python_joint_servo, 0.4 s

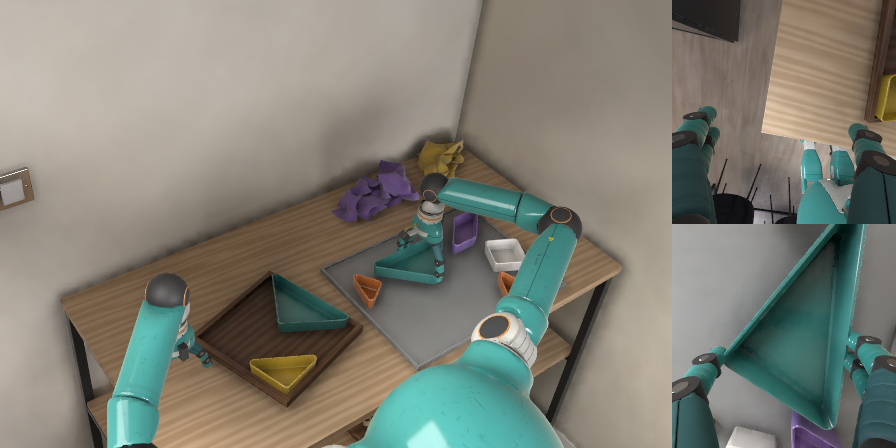R joints 90 104 -64 99 102 -83 28, 472 -474 55, 0 -1 -100, 99 -15 0, 116, tips 0 -67 146, 12 66 147, -12 66 147. L joints 126 86 -70 106 -68 104 -38, 468 274 210, 0 0 -100, 0 -100 0, 126, tips 0 75 145, 12 -74 147, -12 -74 147. Torso joints 356. Base. Camera -380 828 1469, 50 -57 -65, -71 -70 7
right.servo_j([1.567, 1.818, -1.125, 1.726, 1.783, -1.444, 0.481])
right.gripper.move(0.116)
right.move_thumb(0.000, -0.067, 0.146)
right.move_index(0.012, 0.066, 0.147)
right.move_middle(-0.012, 0.066, 0.147)
left.servo_j([2.203, 1.504, -1.215, 1.856, -1.187, 1.820, -0.655])
left.gripper.move(0.126)
left.move_thumb(0.000, 0.075, 0.145)
left.move_index(0.012, -0.074, 0.147)
left.move_middle(-0.012, -0.074, 0.147)
torso.move(0.356)
base.move(0.000, 0.000, 0.000)

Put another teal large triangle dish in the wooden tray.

right.servo_j([1.628, 1.815, -1.061, 1.709, 1.801, -1.564, 0.491])
right.gripper.move(0.101)
right.move_thumb(0.000, -0.032, 0.149)
right.move_index(0.012, 0.038, 0.150)
right.move_middle(-0.012, 0.039, 0.150)
left.servo_j([2.203, 1.505, -1.215, 1.857, -1.187, 1.819, -0.656])
